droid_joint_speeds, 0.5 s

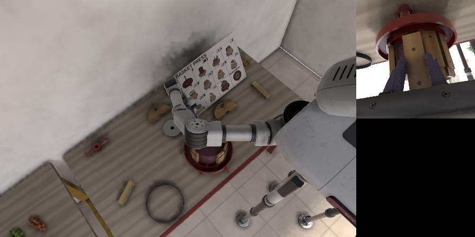R joints -58 97 116 88 66 103 -21, 618 181 875, -66 4 -75, -6 -100 1, 35. Torso joints 684. Base. Camera 146 541 2147, 38 -23 -90, -63 -77 -8

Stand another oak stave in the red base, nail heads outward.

[-0.03, -0.04, 0.06, 0.00, -0.02, 0.01, -0.05, 0.73, 0.000, 0.000, 0.000, 0.000]
